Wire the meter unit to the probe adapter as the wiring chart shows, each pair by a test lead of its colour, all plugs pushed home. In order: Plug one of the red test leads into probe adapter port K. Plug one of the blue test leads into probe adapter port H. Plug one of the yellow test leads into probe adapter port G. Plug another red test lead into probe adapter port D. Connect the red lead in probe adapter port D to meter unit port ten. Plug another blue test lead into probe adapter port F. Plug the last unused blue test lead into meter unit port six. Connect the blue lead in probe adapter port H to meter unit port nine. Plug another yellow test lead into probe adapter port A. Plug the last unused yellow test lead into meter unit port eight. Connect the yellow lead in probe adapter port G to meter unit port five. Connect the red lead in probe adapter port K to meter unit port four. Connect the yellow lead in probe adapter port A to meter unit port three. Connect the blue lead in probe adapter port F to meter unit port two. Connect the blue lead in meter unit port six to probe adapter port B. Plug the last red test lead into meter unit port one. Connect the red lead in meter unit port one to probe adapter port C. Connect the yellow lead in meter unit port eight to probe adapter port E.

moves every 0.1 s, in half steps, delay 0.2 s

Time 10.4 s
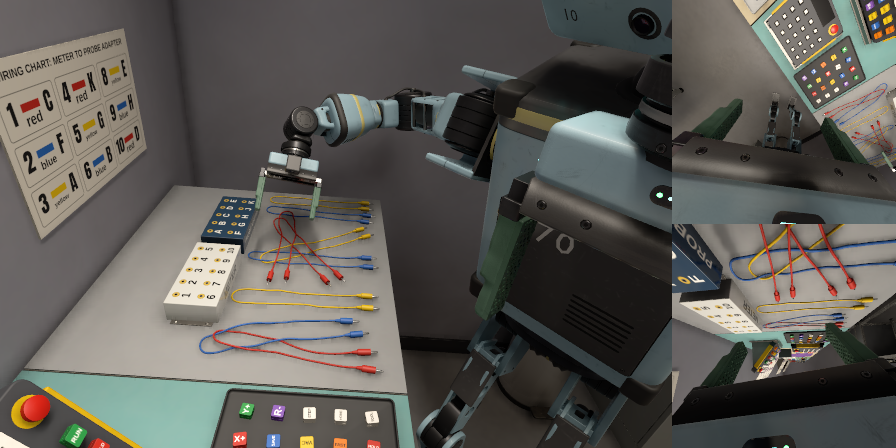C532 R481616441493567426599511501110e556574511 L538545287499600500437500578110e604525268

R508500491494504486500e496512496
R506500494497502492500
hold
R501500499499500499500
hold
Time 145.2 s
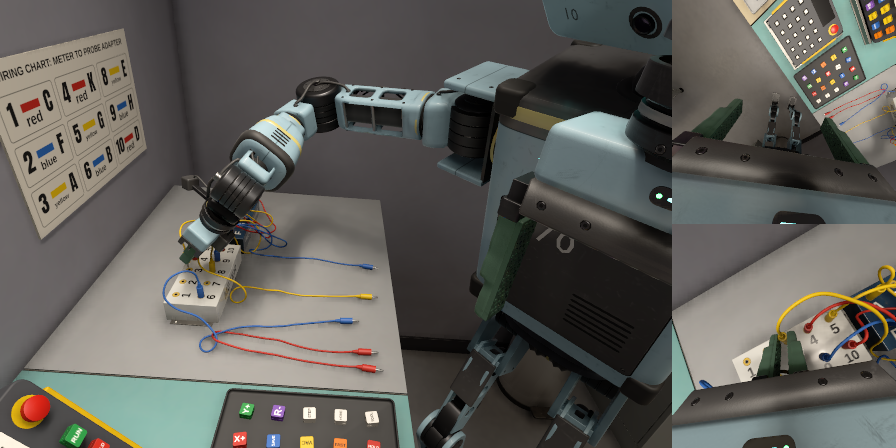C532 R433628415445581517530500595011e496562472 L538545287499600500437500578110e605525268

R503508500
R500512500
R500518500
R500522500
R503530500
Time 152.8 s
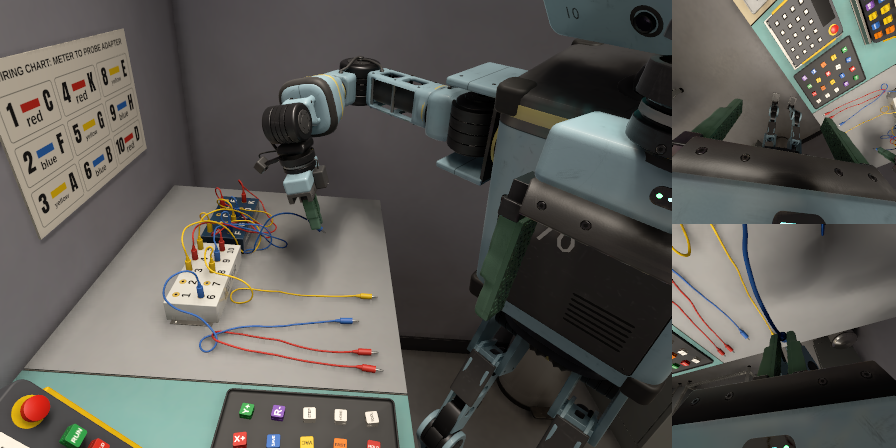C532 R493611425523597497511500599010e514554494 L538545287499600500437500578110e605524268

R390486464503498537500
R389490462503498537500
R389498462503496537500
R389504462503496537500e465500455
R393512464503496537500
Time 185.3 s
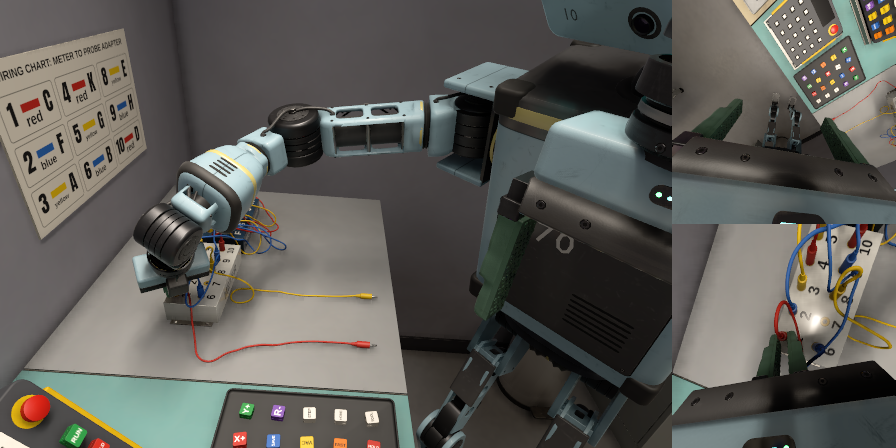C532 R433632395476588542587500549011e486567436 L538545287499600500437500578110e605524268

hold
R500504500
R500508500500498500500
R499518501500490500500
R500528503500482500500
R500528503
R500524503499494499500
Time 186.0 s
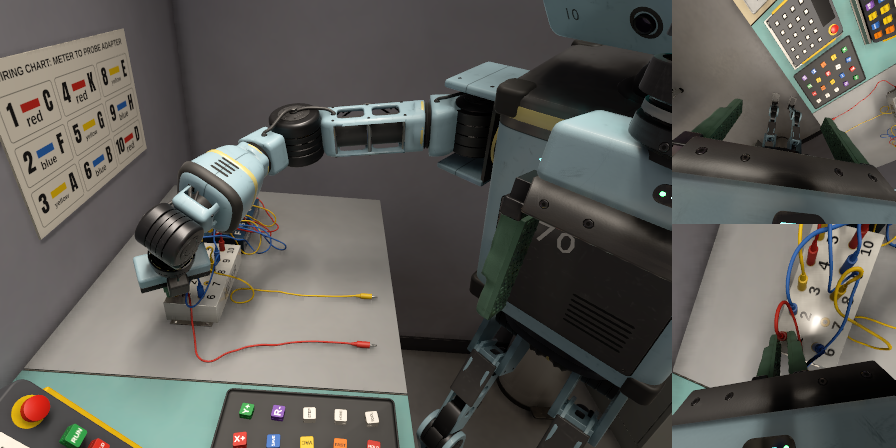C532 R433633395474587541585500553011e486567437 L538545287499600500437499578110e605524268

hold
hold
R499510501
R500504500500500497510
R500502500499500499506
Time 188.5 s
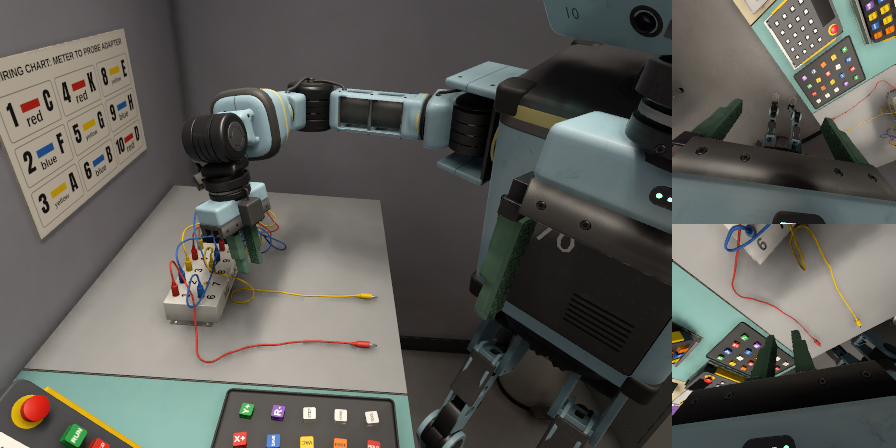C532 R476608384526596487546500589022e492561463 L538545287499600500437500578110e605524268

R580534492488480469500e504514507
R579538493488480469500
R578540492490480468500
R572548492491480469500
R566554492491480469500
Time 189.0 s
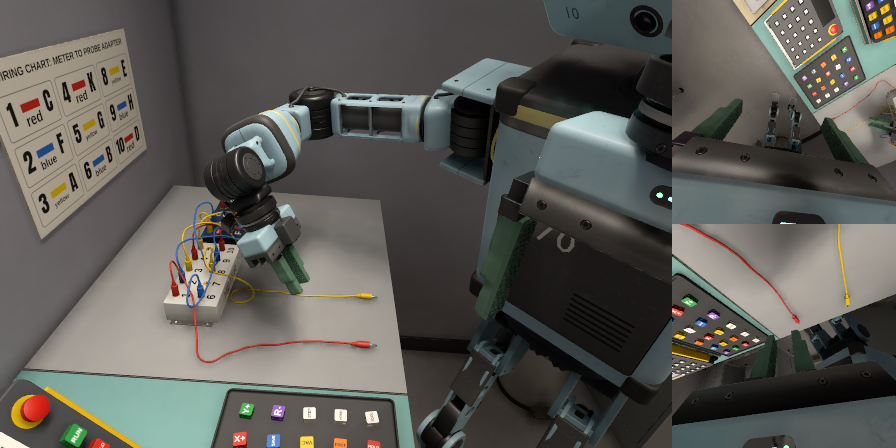C532 R498618382555582484528500596022e493566464 L538545287499600500437500578110e605524268

R558562495494482469500
R548568496495482468500
R531564497497484472500
R516554498497488480500
R506532500498492490500
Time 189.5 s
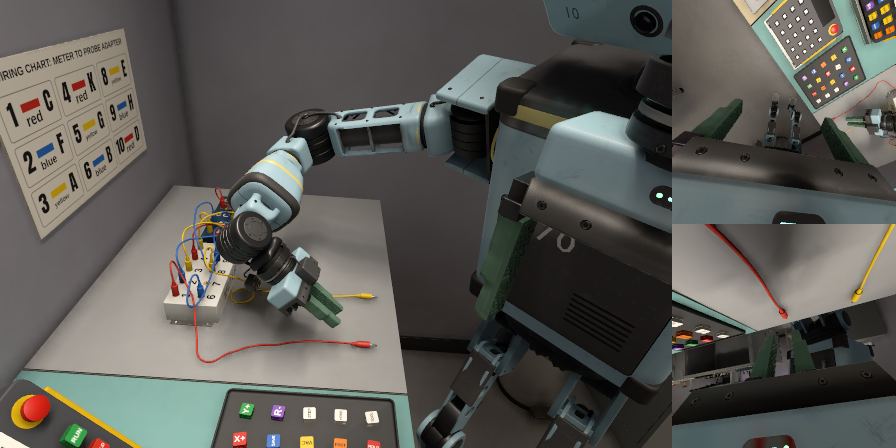C532 R512634380578562491511500599022e493578456 L538545287499600500437500578110e605524268

hold
R500500500500500500500
hold
R506502500
R528508497500496500500
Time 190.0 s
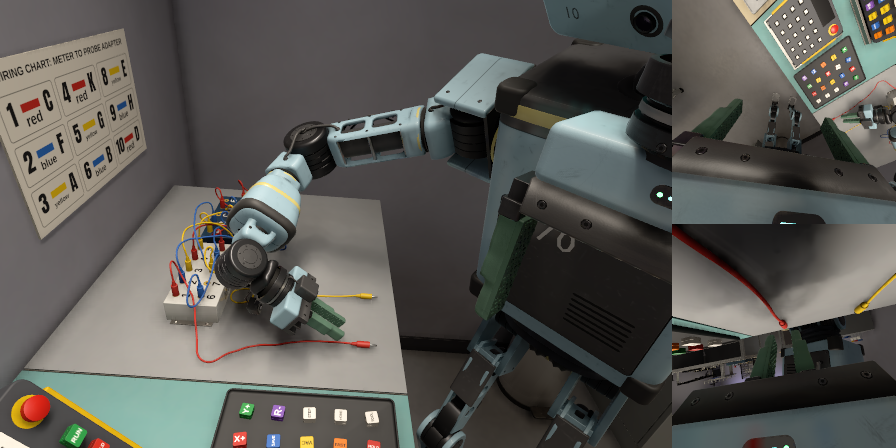C532 R513638380581559493508500600022e493581453 L538545287499600500437500578110e605524268

R551514493500494500500
R552524495500494500500
R538530498500496500500e500510492
R518528498
R504520499
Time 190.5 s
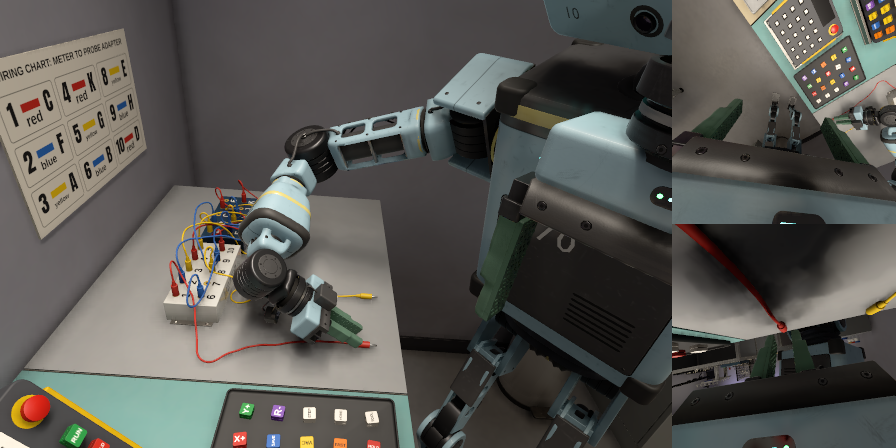C532 R523643379581559497504500600022e494584452 L538545287499600500437500578110e605524268

R500510500
hold
hold
R501502501500500500478
hold
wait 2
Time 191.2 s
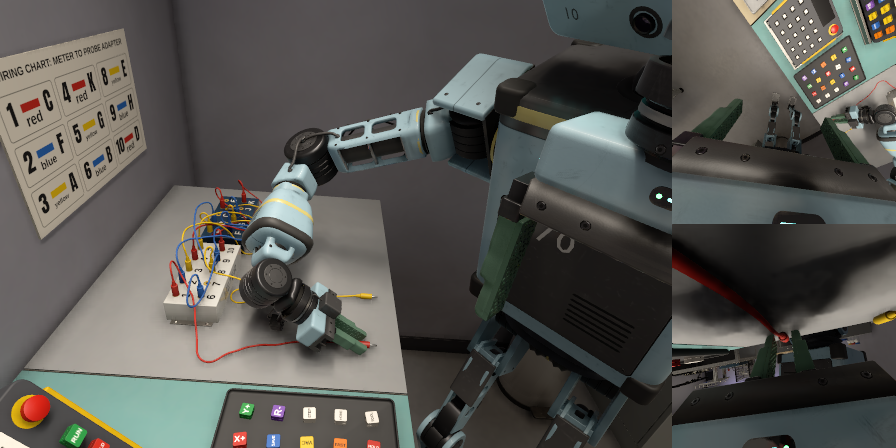C532 R523645379581559497504500600022e494584452 L538545287499600500437500578110e605524268

hold
hold
hold
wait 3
R500478500502502510500
R496450504502502518500
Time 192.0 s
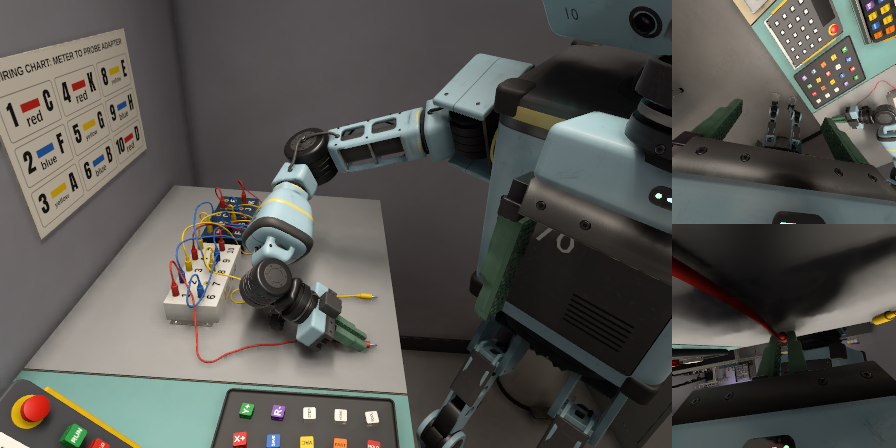C532 R523645379581559497504500600011e494584452 L538545287499600500437500578110e605524268

R483424514500504528500
R472416526502506532500
R458416540503506537500
R450424552505506535500
R442436560505506532500
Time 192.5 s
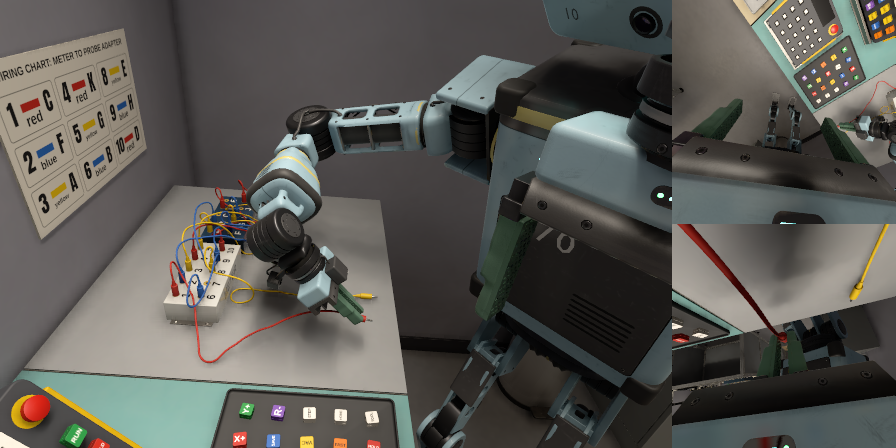C532 R516625386560580494509500600011e494571463 L538545287499600500437500578110e605524268

R433444566505504532500
R429452570505504532500
R426460573505506530500
R425468575503504528500
R422472578503504528500
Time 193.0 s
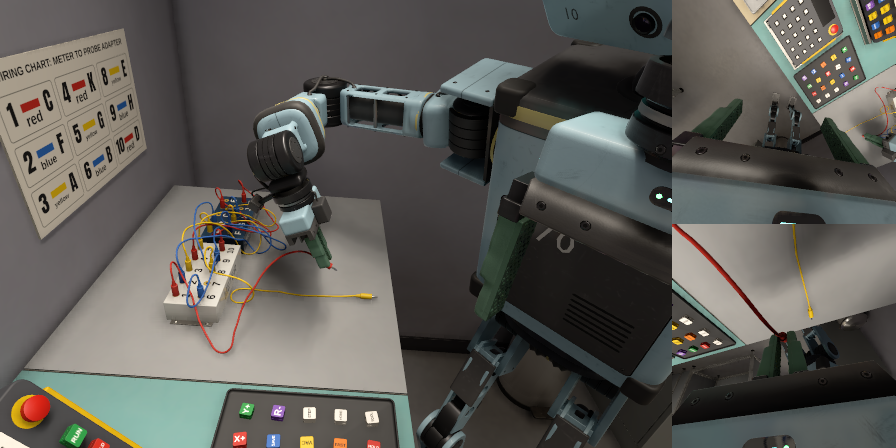C532 R500612403537593495514500599011e501560480 L538545287499600500437500578110e605524268

R422476578505504527500
R421478579506504525500
R421482579506504525500
R421484579505506527500
R421488579505506527500
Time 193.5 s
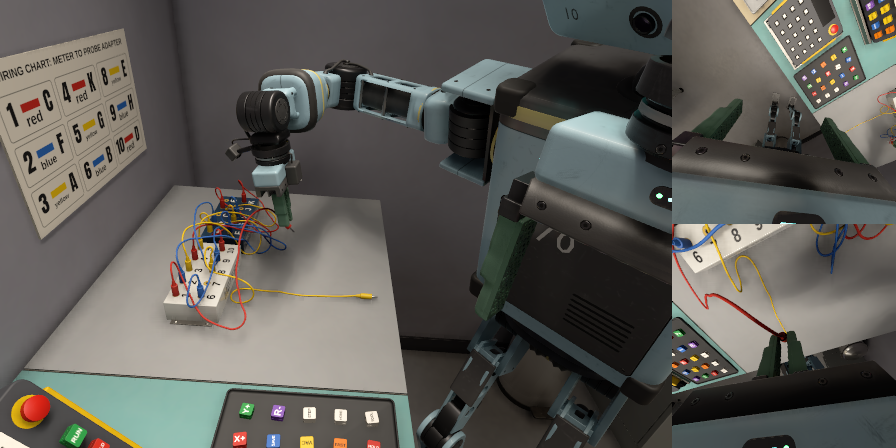C532 R479606424513599498517500598011e511554491 L538545287499600500437500578110e605524268

R421490579506504525500
R419492581508504527500e523498522
R418494579506504528500
R419498578506504528500
R419504581508506527500
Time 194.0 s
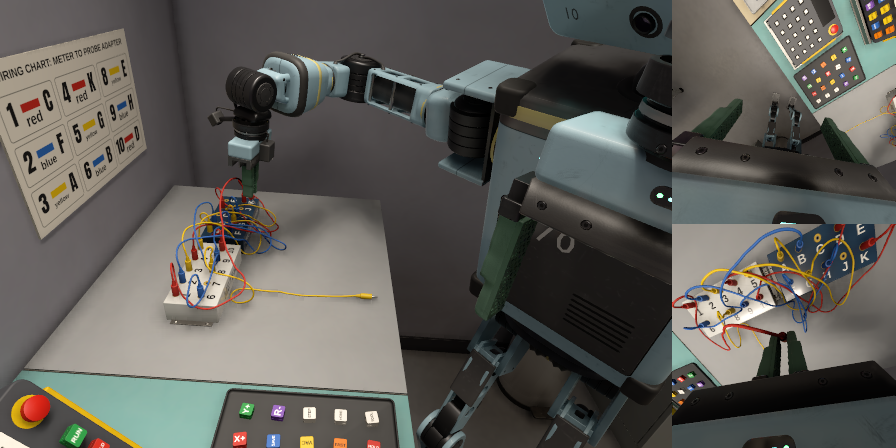C532 R457603445488599502522500598011e519552498 L538545287499600500437500578110e605524268

R419508581506506528500
R421518579508504530500
R428536572509506531500
R437554562509506534500
R460568536508504530500
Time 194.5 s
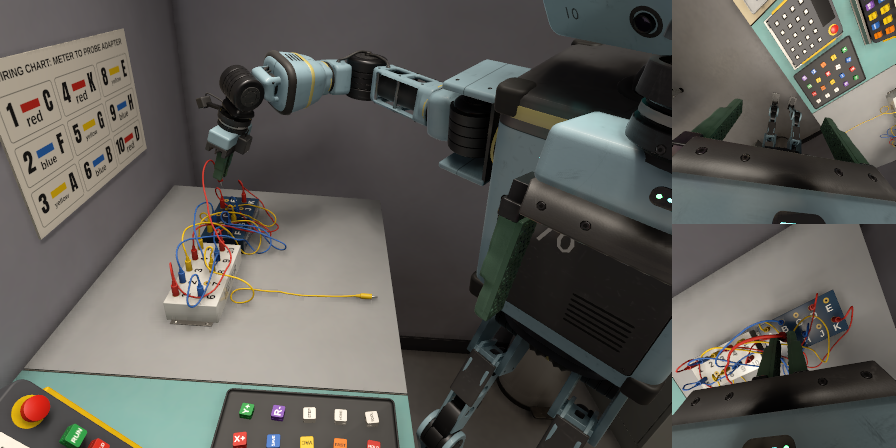C532 R436607466464593510527499596011e522551500 L538545287499600500437500578110e605524268

R485574513506504523500
R500570500503502517500
R508558497503502511500
R517538497502502507500
R523522497501500504500
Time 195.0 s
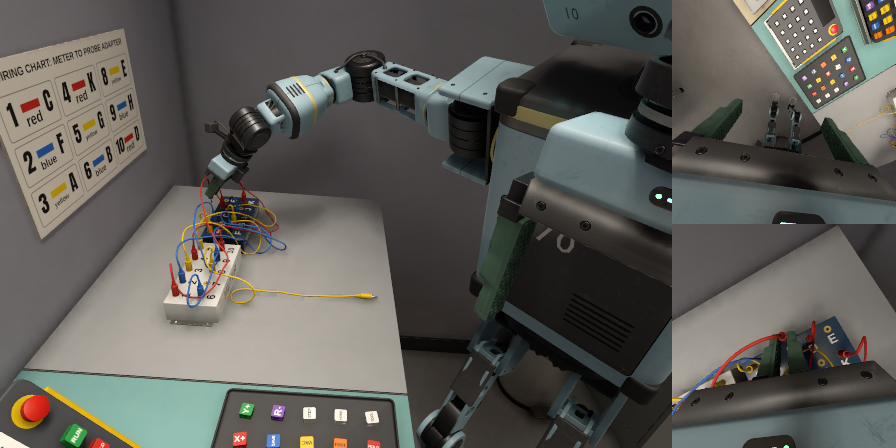C532 R432625471448584517530500596011e522551500 L538545287499600500437500578110e605524268

R517510500500500503500
hold
hold
R500500500
hold
R503504497
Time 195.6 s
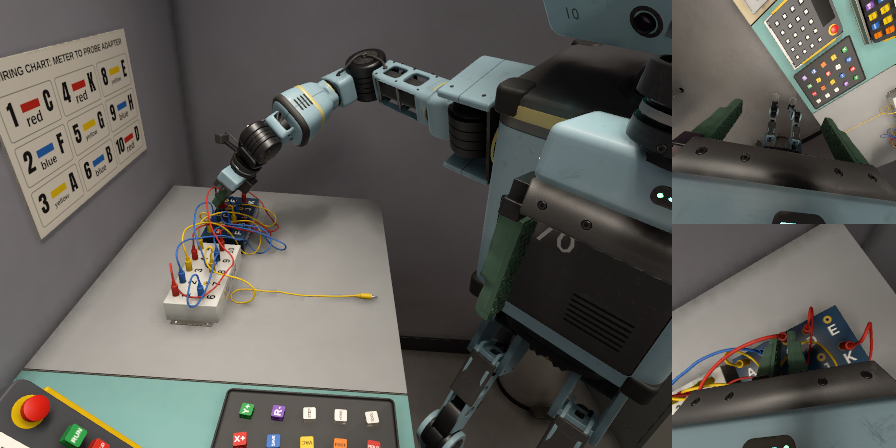C532 R435628471446582517530500595011e524551501 L538545287499600500437500578110e605524268

R504508496501500499500
R503512497
R501514499
R500518500
R500522500
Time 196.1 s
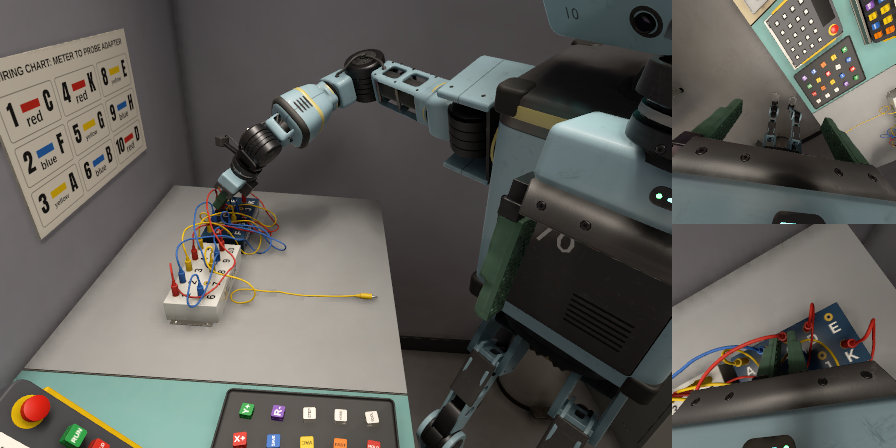C532 R436630470446582517530500595011e523551501 L538545287499600500437500578110e605524268

R503528500
R504536499
R504530499
R503526500
hold
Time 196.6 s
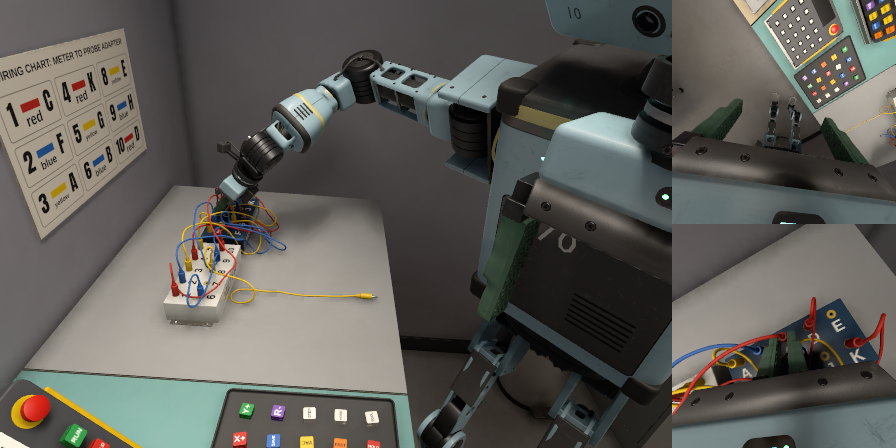C532 R436633470445581518530500595011e521552500 L538545287499600500437499578110e605524268

hold
R503512500
R501504501499500496510e501508501
R501502501499500496506
hold
hold
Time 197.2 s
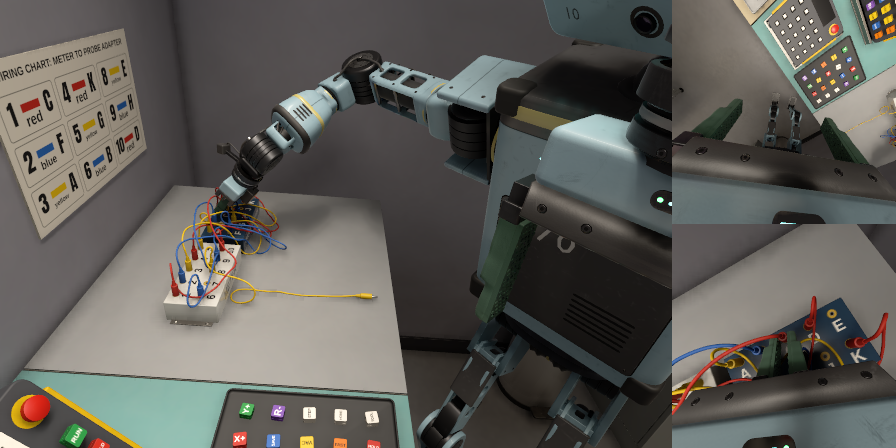C532 R436633470446582517530500595017e522553500 L538545287499600500437500578110e605525268

R501498499499500499505
R510476496498500493500
R520448491496498487500
R535424484493496479500
R549414475491494469500
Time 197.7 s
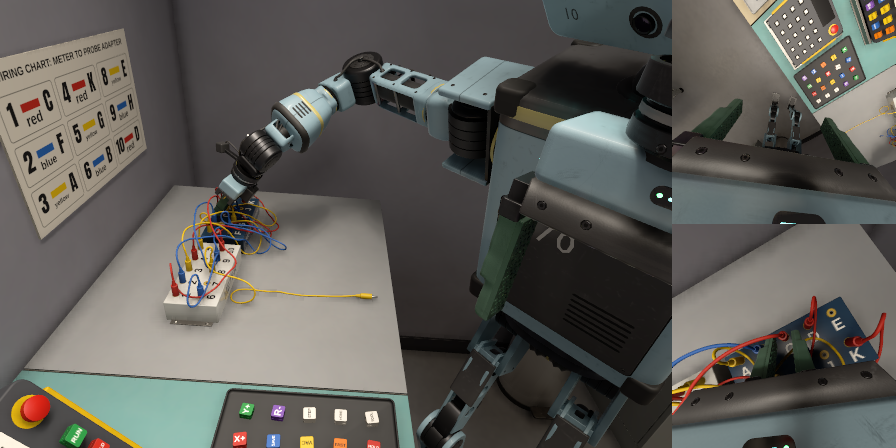C532 R437630470449584516530499596022e524551502 L538545287499600500437500578110e605524268

R557420467490494465500
R562436459491494463500
R566454455489492462500
R570468451491492461500
R573480448492494462500e480514489
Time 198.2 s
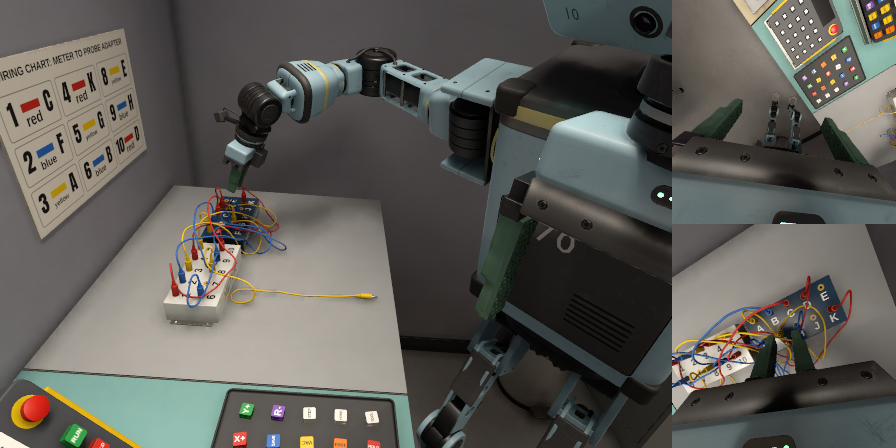C532 R451610462474596507524500597022e527549503 L538545287499600500437500578110e605524268

R573492445492494462500e479514488
R574502441492494462500
R578510439494492461500
R580512438494492461500
R584520436494494461500
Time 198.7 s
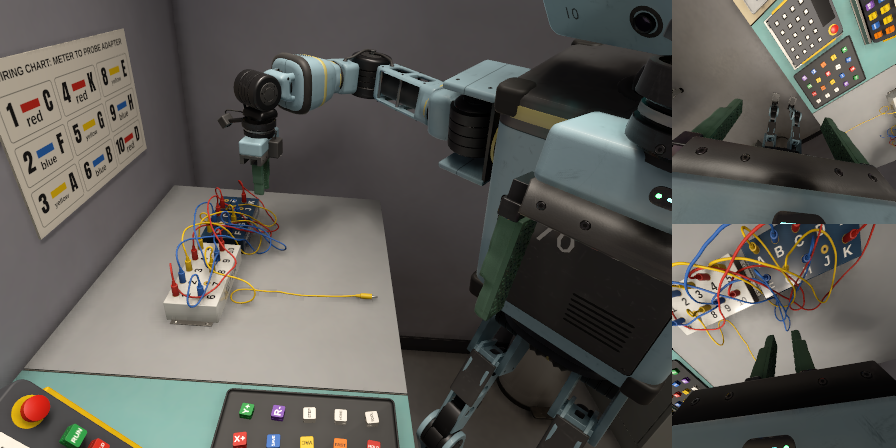C532 R471607447508600499518500598022e522551500 L538545287499600500437500578110e605524268

R585528435494494461500
R587532434494494461500
R587536434495494462500
R585542435495494462500
R581548439495494462500
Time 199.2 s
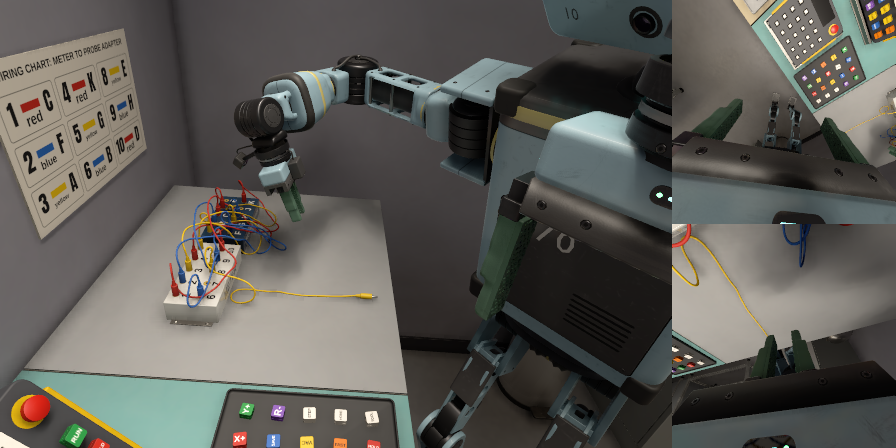C532 R493613430542590495512500599022e514554494 L538545287499600500437500578110e605524268

R574556444495494462500
R564564451498494462500
R552570458498494462500
R535568473497494469500e467542448
R520558486498496476500
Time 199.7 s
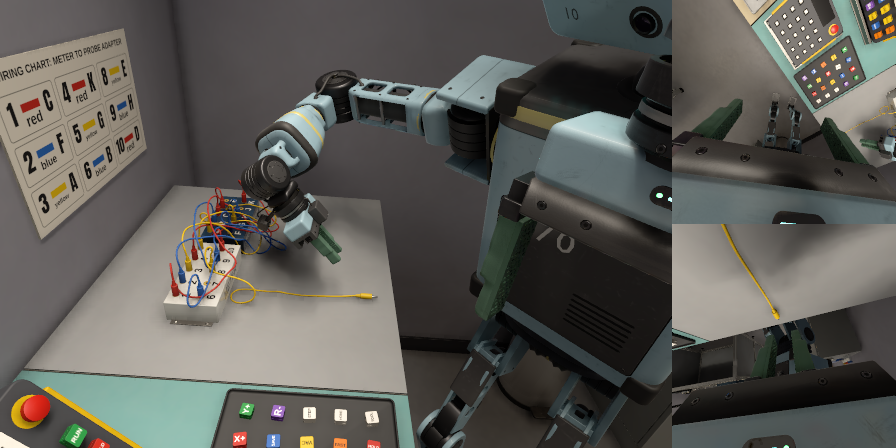C532 R513628415571570497505499600022e503565482 L538545287499600500437500578110e605524268

R506534494
R503512500500500497500
hold
R500500500500500500500
hold
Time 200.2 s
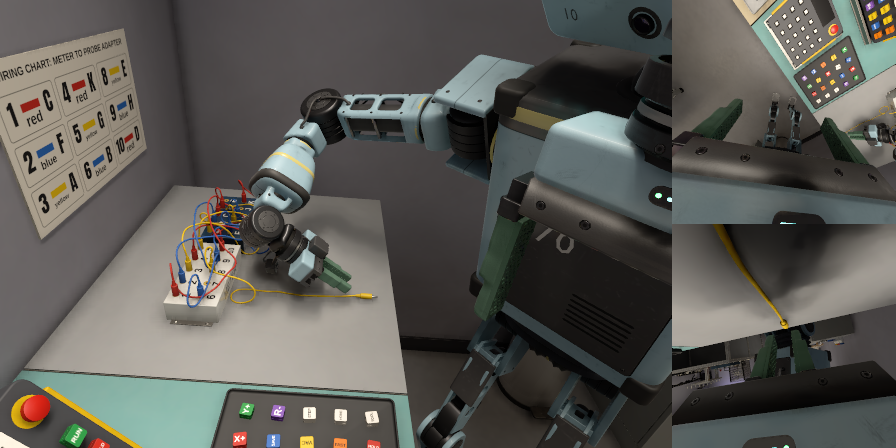C532 R517638412581559498503500600022e500569476 L538545287499600500437500578110e605524268

R503502500
R525506500500498500500
R548514499500496500500
R550524501
R537530499
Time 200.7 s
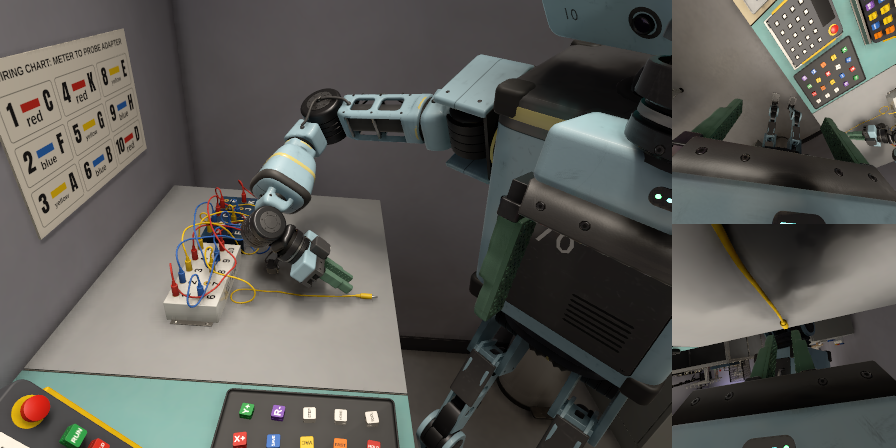C532 R520639412581559499502500600022e500570477 L538545287499600500437500578110e605525268

R517528500
R506520500
R500510500
hold
hold
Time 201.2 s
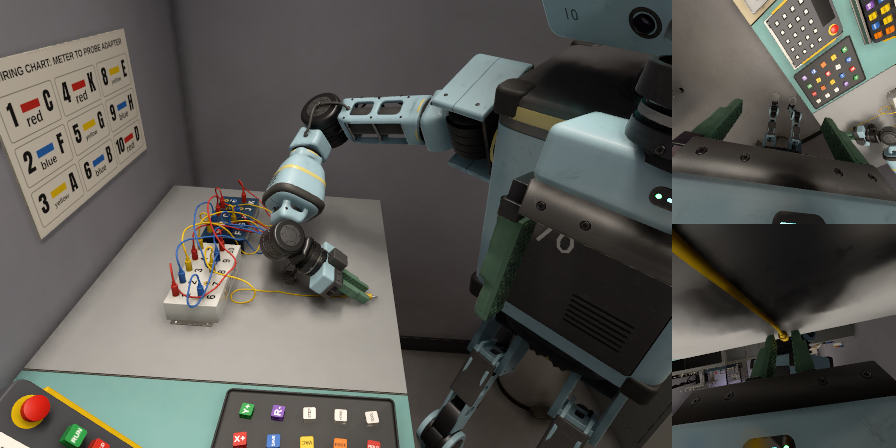C532 R527645412581558499501500600022e501572476 L538545287499600500437500578110e605524268

hold
R500504500501500501478
hold
hold
R501504504
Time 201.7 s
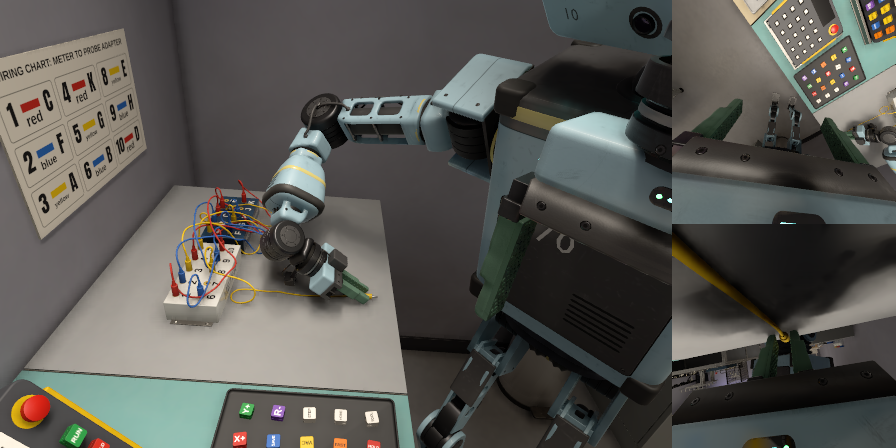C532 R527645412581559499501500600011e500572476 L538545287499600500437500578110e605525268

hold
hold
R499478507502500510500
R496452510500502520500
R483430514500504528500
R472422523502506532500
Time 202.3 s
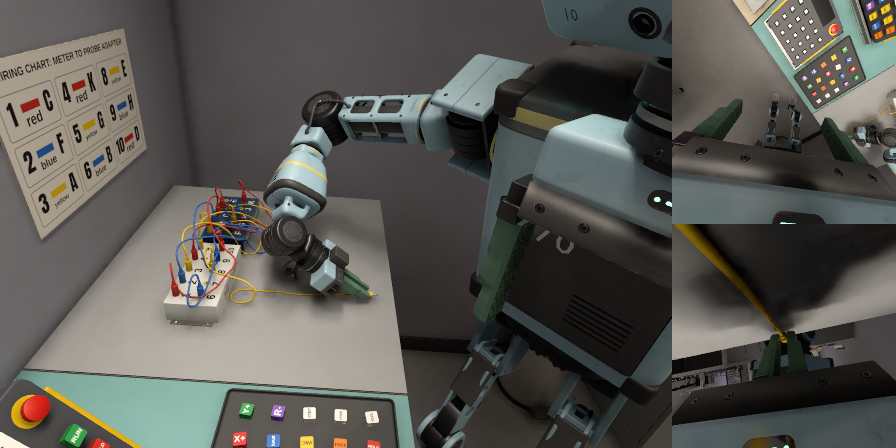C532 R526638413575566498502500600011e502568480 L538545287499600500437500578110e605525268

R458422535502508535500
R448430545503508537500
R437438553503506537500
R427446561503506537500
R422454566503506534500
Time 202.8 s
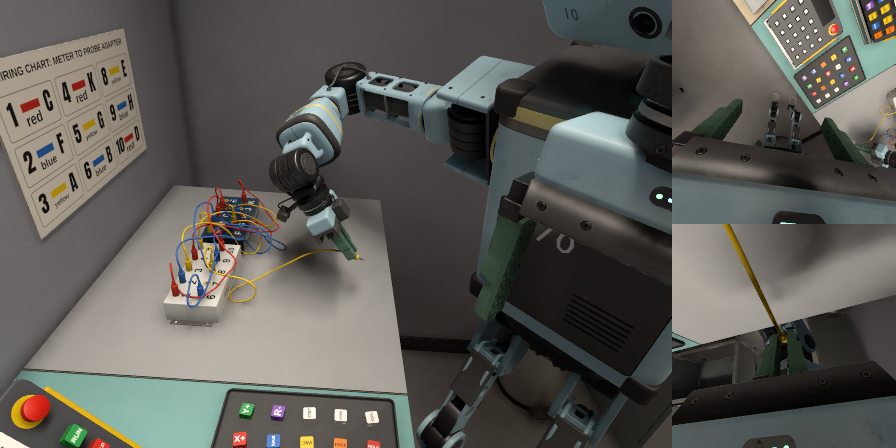C532 R514621423551586496509500600011e515555495 L538545287499600500437500578110e605525268

R419462569505506532500e549480533
R415470571505506532500e544488529
R415474574505506532500e541488523
R415478574505506530500e534488519
R415482574506504528500e527494515
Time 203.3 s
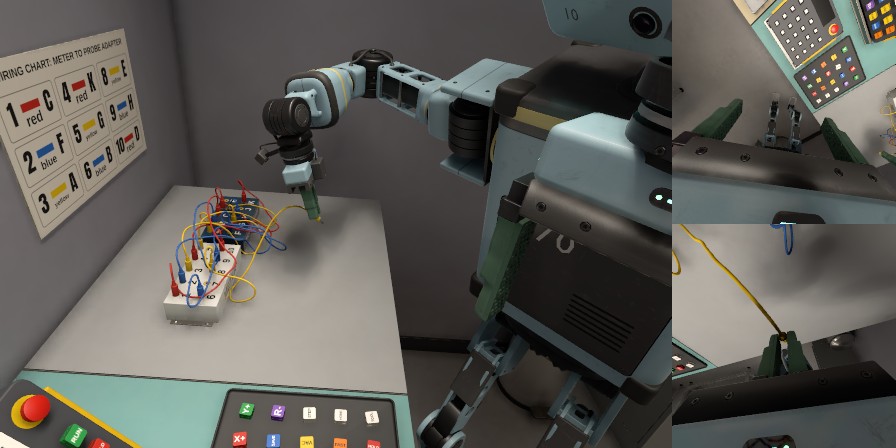C532 R492611441522597496515500599011e528549504 L538545287499600500437499578110e605524268

R409482574506504531500
R411490575506506531500
R412492574505506530500
R411494575506506531500
R411498575506506531500e506504503
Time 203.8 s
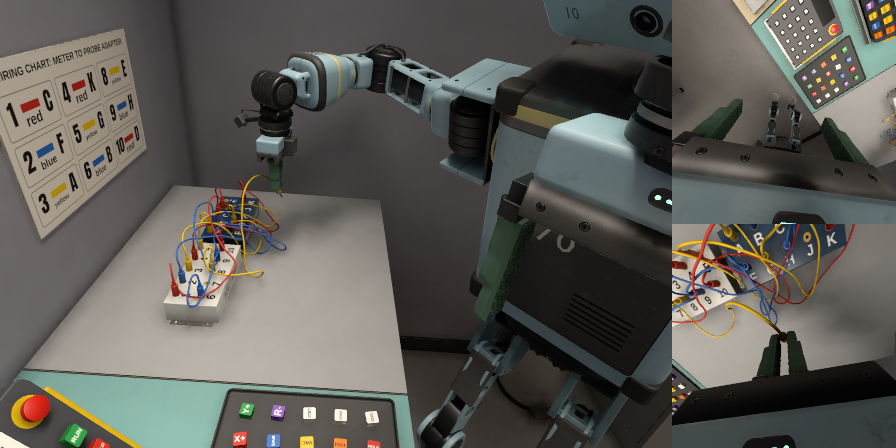C532 R467607463493600501520500598011e534547507 L538545287499600500437500578110e605524268

R409504574508506532500e501508501
R409512574508506532500
R412520571509506534500
R423538562510506535500
R437554551511506538500
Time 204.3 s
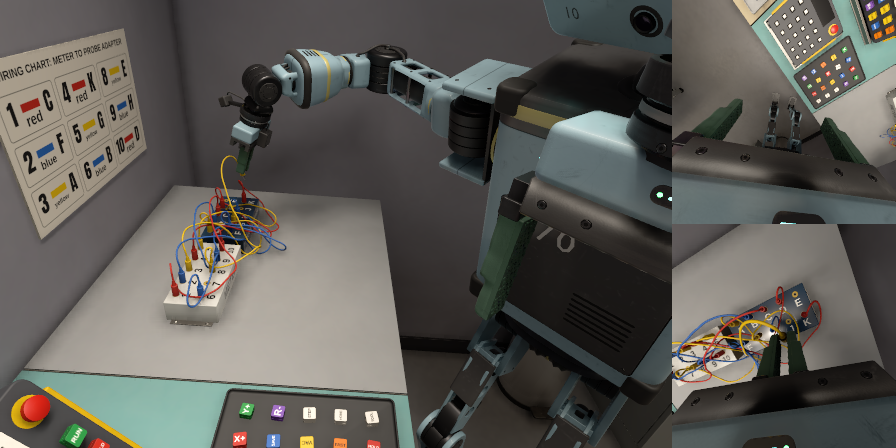C532 R445609482468594508525500597011e534548507 L538545287499600500437500578110e605524268

R460566533509506534500
R479572516506504525500
R493564502505502515500
R500546497502502510500e490512496
R503524497e496512499
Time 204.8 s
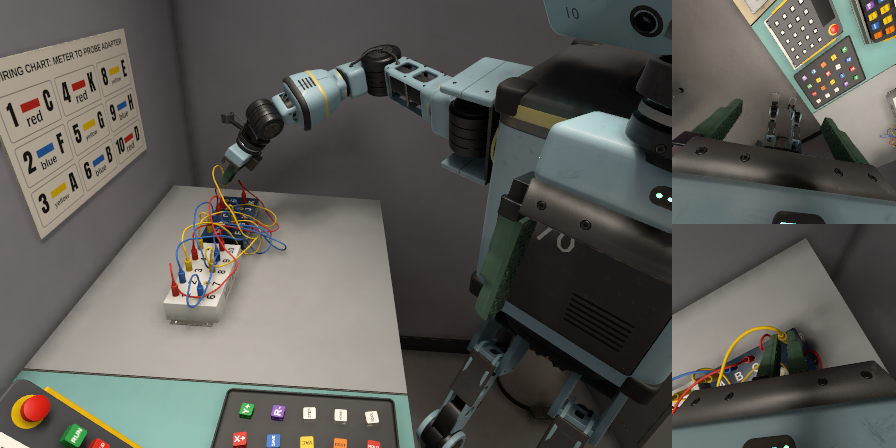C532 R436625490446583517529500596011e532549506 L538545287499600500437500578110e605524268

R501508499
R501502499500500500500
hold
hold
hold
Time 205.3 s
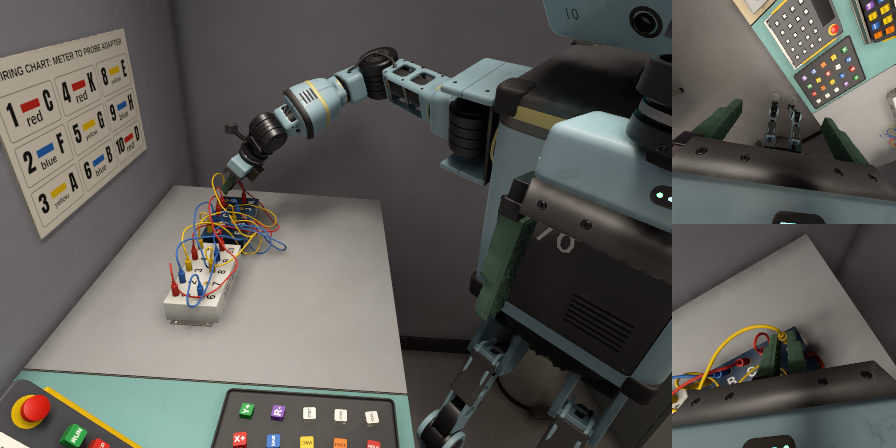C532 R436628489444581517530500595011e531550506 L538545287499600500437500578110e605524268

R501502499501500504500
R503504500503500506500
R503508500
R500512500
R500518500500494500500
R501522501500488500500
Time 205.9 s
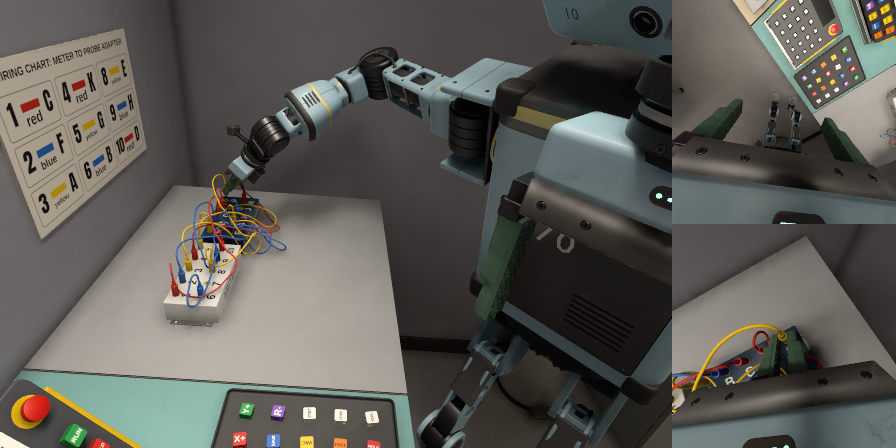C532 R436629489442580518530500595011e531550506 L538545287499600500437500578110e605524268

R503528500500478500500
R504534501500474500500
R504530501499482499500
hold
hold
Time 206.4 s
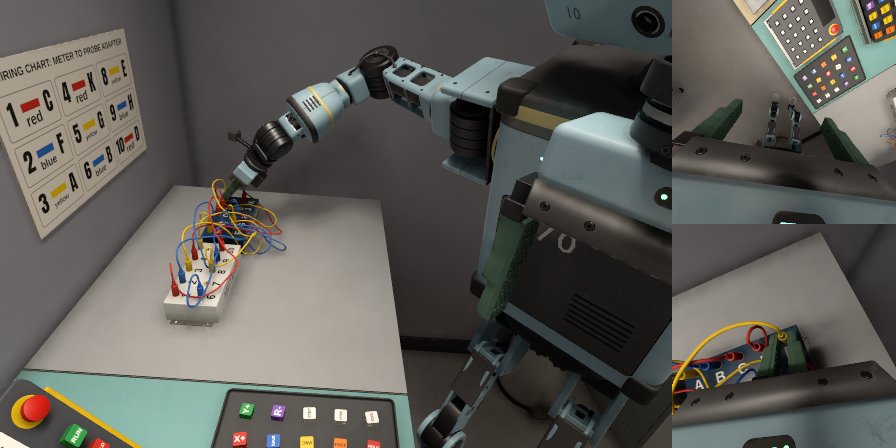C532 R436633489438578509514500599011e532549506 L538545287499600500437499578110e605524268

R501512499
R500504500500500494510
R499504499501500496506
R499502499
hold
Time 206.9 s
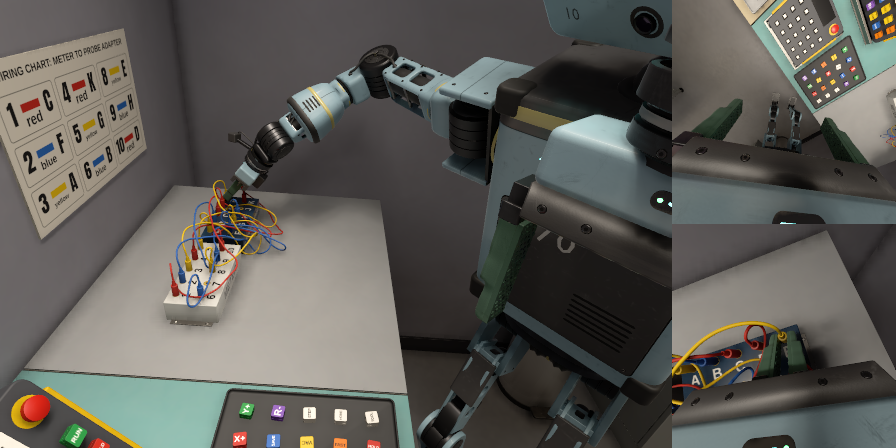C532 R436634489440579508513500599021e532549506 L538545287499600500437500578110e605525268

R503496500499500499505
R507474498
R511448497500498500500
R521424493500496500500
R531410485500494500500e554476519
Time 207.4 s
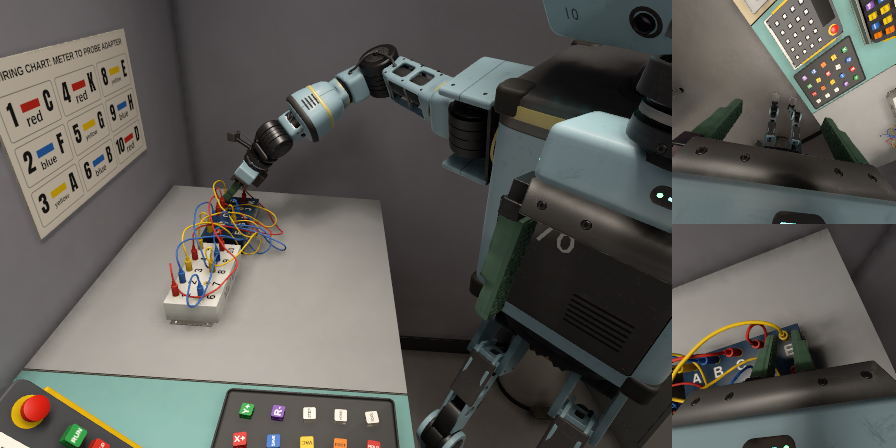C532 R437630489440580508513500599022e535547507 L538545287499600500437500578110e605524268

R541408478499490499500
R549416469500486497540
R559426462501482496540
R566438455500478494540
R573452445500474494537e560480507
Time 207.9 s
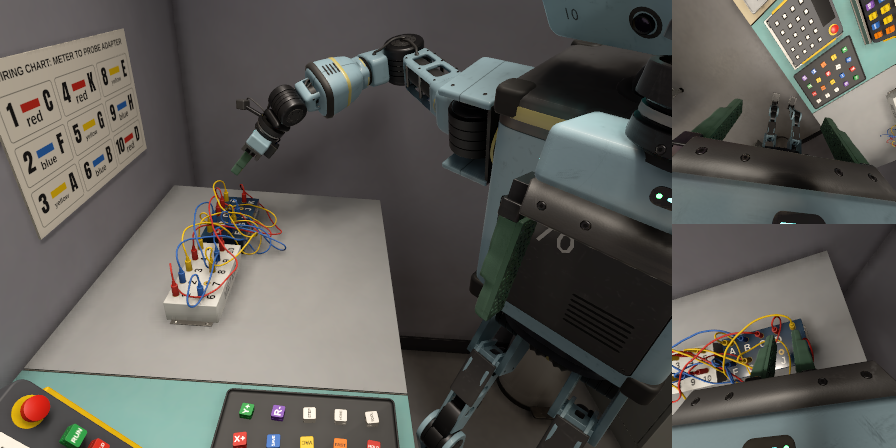C532 R449606482441581502502499600043e550539511 L538545287499600500437500578110e605524268

R577466441500472494500e555486506
R573482442500472494500e548488505
R563494449500474494500e537490502
R549502461499480496500
R533504471500486497500
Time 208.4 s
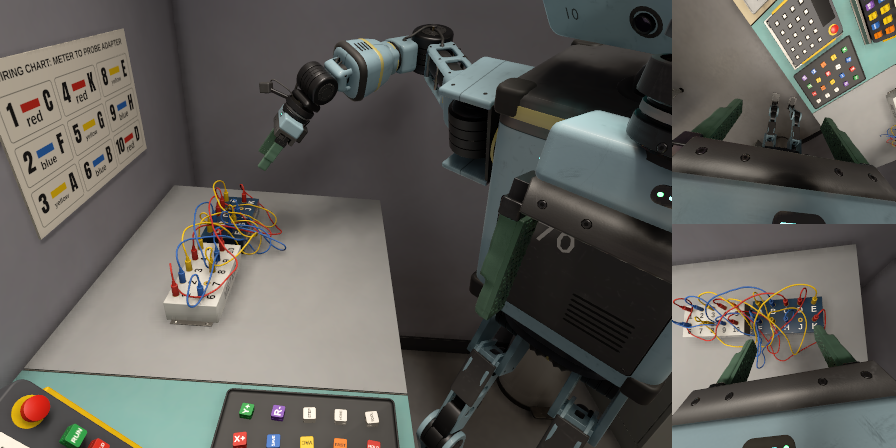C532 R467597469445583490481499598080e563535512 L538545287499600500437500578110e605524268

R518504484
hold
hold
hold
R500500500
